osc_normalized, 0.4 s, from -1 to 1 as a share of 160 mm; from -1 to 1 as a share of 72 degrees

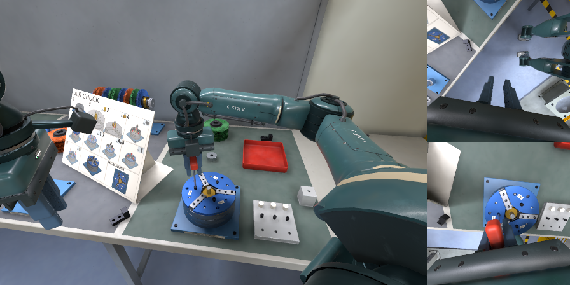R 453 -252 150, -5 1 -100, -44 -90 1, 17. L 399 31 260, 0 0 -100, -96 27 0, 22. Base. Head -37 34. Camera 99 -53 520, 66 -50 -57, -60 -80 0

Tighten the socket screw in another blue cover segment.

[-0.010, -0.005, -0.001, -0.001, 0.000, -0.675, 0.99, 0.000, 0.000, 0.000, 0.000, 0.000, 0.000, 0.60, 0.000, 0.000, 0.000, 0.000, 0.000]
